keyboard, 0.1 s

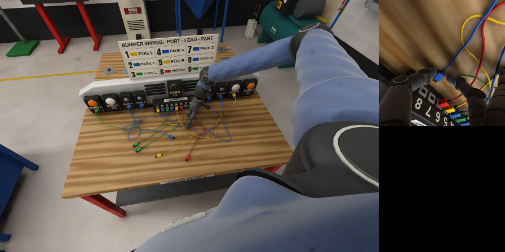R 29 871 767, -15 97 20, -52 9 -85, 75, tips 0 -24 176, 15 126 155, -15 22 178. Base. Head -30 53. Camera 1752, 0 80 60, 100 0 0

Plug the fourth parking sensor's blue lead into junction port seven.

> x11 middle 0 -6 0
